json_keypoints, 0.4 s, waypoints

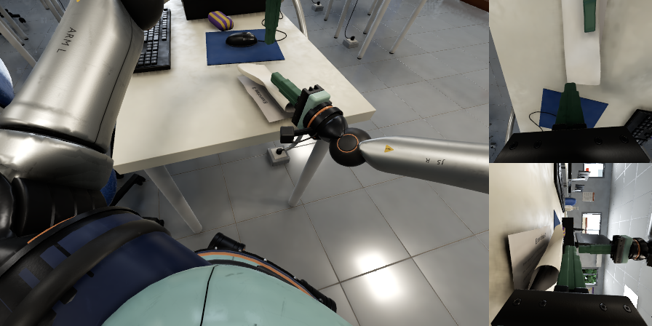R 499 173 814, 53 85 0, 7 -5 100, 0. L 590 238 853, 10 5 -99, -83 55 -6, 0. Camera 102 35 1082, 49 27 -83, 49 -87 0
{"right": {"points": [435.8, 71.5, 813.5, 498.5, 173.9, 804.0, 499.9, 172.9, 824.0]}, "left": {"points": [578.1, 233.0, 972.5, 581.9, 244.0, 852.6, 598.6, 233.0, 853.8]}}

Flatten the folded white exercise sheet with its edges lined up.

{"right": {"points": [422.7, 80.1, 766.8, 485.7, 182.3, 757.3, 487.0, 181.3, 777.2]}, "left": {"points": [577.9, 232.5, 972.7, 581.7, 243.6, 852.8, 598.5, 232.5, 854.0]}}
